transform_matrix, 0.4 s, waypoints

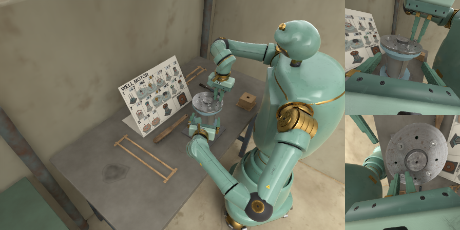R 365 10 240, 0 0 -100, 96 -29 0, 15. L 407 119 199, -3 -99 -14, -100 3 0, 108. Base. Camera 374 871 952, 18 -69 -70, -97 -24 -1
right matrix: 0.293 0.956 -0.001 0.365 0.956 -0.293 -0.004 0.010 -0.004 0.000 -1.000 0.240; gripper: 0.015
left matrix: -0.008 -0.999 -0.034 0.407 -0.137 0.035 -0.990 0.119 0.991 -0.003 -0.137 0.199; gripper: 0.108
base: 0.000 0.000 0.000

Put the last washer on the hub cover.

right matrix: 0.293 0.956 -0.002 0.364 0.956 -0.293 -0.004 0.010 -0.004 -0.001 -1.000 0.234; gripper: 0.013
